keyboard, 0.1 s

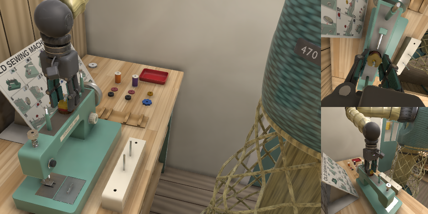R -231 466 659, 0 100 0, 97 0 -22, 38. Base. Camera 694, 5 58 81, 100 -9 0

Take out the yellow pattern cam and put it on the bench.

> r2 x5
